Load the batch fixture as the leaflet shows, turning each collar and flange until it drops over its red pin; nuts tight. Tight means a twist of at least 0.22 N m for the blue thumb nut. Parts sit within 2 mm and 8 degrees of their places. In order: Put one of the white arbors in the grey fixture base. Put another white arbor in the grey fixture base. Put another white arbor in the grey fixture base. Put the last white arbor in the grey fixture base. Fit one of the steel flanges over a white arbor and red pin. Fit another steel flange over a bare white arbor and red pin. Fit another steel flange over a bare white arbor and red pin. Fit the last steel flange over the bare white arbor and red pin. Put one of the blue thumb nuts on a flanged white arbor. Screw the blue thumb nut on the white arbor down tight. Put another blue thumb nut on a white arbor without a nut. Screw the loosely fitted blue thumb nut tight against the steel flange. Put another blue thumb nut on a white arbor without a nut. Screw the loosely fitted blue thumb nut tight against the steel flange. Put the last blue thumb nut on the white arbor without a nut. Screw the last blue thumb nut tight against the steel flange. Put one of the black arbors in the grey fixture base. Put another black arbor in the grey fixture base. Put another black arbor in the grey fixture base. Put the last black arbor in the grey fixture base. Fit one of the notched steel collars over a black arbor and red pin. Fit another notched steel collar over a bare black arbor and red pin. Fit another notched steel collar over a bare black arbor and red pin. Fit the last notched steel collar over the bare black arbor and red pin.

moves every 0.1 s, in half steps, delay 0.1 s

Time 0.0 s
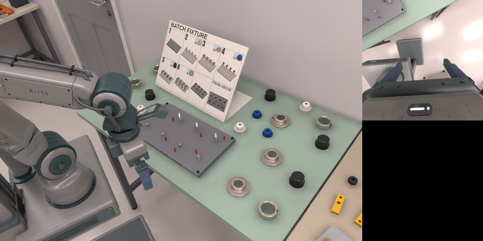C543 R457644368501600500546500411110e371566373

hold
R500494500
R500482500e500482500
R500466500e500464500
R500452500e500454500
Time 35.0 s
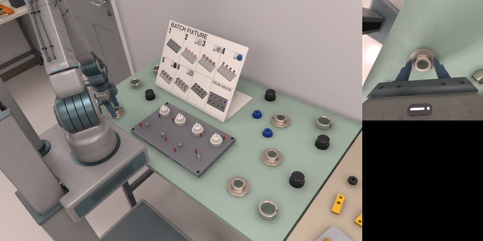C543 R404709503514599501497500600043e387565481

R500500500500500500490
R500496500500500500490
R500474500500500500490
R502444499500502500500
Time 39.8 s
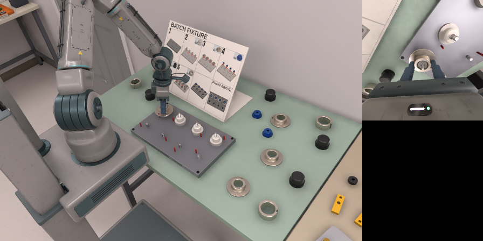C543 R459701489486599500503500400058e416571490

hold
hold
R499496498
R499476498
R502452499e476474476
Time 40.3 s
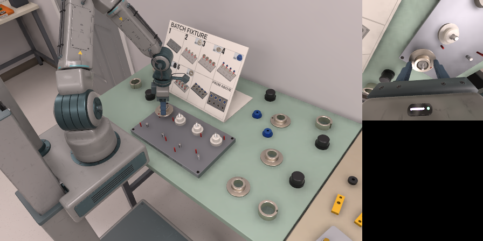C543 R459699489486599500503500400058e416569489

R512432497e473464464
R526426490e484464459
R560448478499500498500e516482477
R592476467e550504500
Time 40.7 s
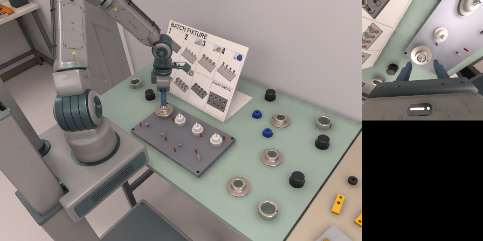C543 R468685485487599500503500400058e413563482

R613494460501500496500e573520514
R619498459501500496500e579526514
R619500457501500496500e584530511
R621502456501500496500e585532506
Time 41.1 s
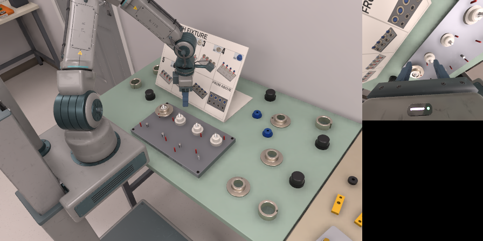C543 R489685477489599500503500400058e430568484

R621502456500500494500e586534502
R621500456500500494500e584536496
R620500461500500494500e585540492
R621502464e585544490
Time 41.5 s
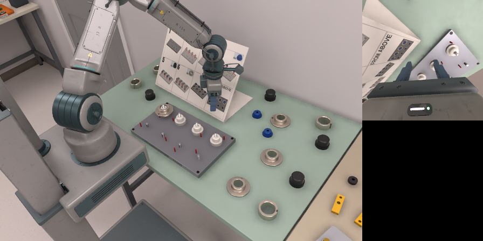C543 R517685467493600500503500400058e448576483

R624504470500502494500e585548485
R626504475e584554482
R626506488500500494500e582560480
R627508500502500493503e581566476
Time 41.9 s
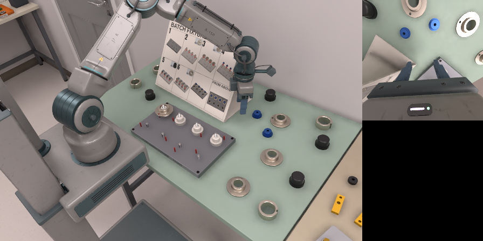C543 R544686462496600499503500400058e466588479

R627512513e579576472
R621516523501500496500
R606530527501500496500
R586542525
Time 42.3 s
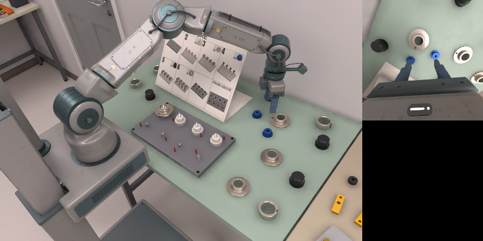C543 R565689465498600500503500400061e482605472

R553552516
R523552508
R504532505
R501510504
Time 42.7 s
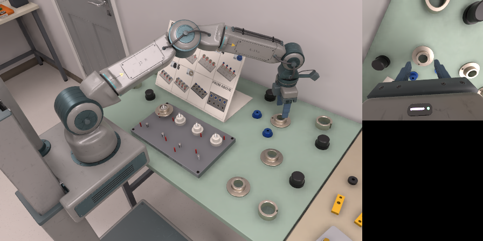C543 R572699467499600500503500400061e489615468

R501500502501500498500
hold
hold
hold
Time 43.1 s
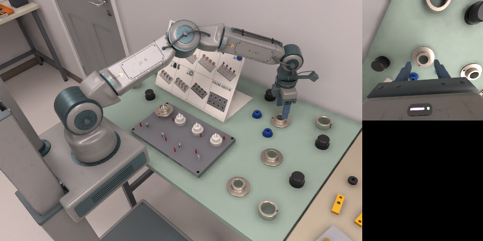C543 R572699467500600501503501400061e488615469

hold
R498516499
R496532495
R497544497
R499540498
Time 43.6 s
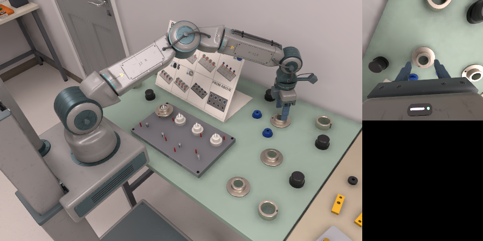C543 R572705466500600501503501400061e489617469

R500530500
R499516498500500500460
R500506500500500500460
R500500500500500500460
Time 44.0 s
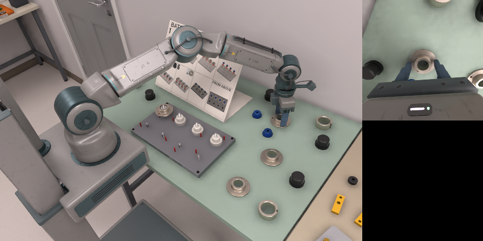C543 R572709466500600501503501400043e490620468

R500500500500500500490
R500496500500500500490
R500474500500500500490e493490506
R498446501
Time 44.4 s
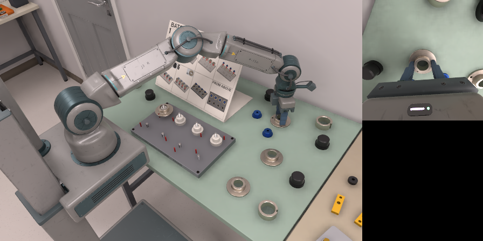C543 R572707466499600500503501400044e489619469

R492412500
R478394496
R445412491500496500500
R407446490500494500500e427408542
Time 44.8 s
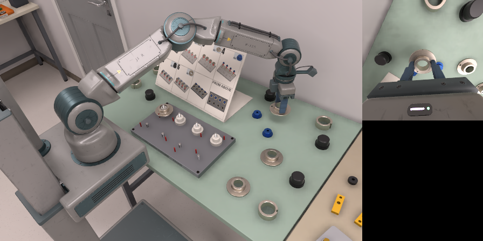C543 R567689465500600501504501400044e483604472

R381476487498492501500
R371488486498492501500
R366496489498492501500
R365496494498492501500
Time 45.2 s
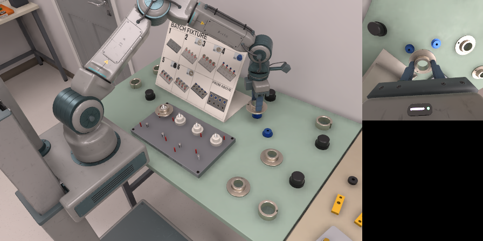C543 R541686463501600501509500400044e464586479

R365496500499492502500e412434513
R365494502501492502500e412438507
R367494508500492500500e410442499
R367494516498492501500
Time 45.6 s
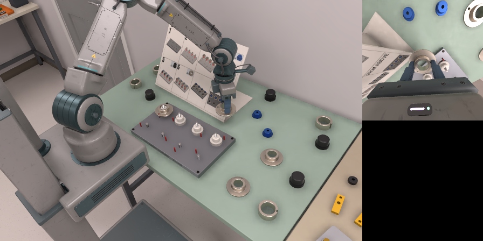C543 R513685465501600501515501401044e446572481

R369494524498492501500
R372494527499492502500
R379496527501492502500
R391502526500492500500e424470483
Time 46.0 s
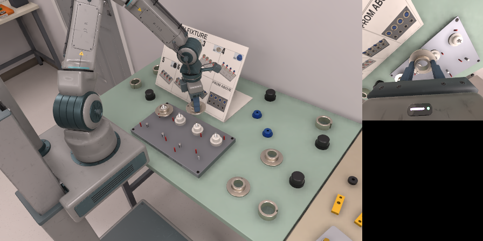C543 R484684471500600501521501402044e427561477

R423518516
R460532507
R488526501499498502500
hold
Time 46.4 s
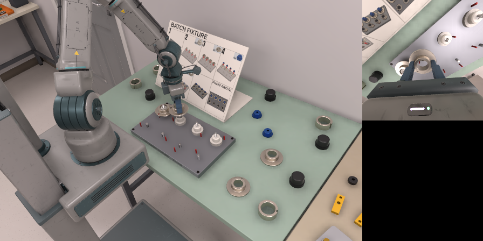C543 R476690473500600500523500403044e422561478

hold
hold
R502502499
R500510500
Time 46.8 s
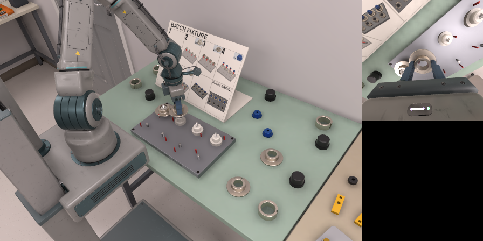C543 R476690473500600500524500403044e423561478

R500522500
R499530498
R501530498
R500526500
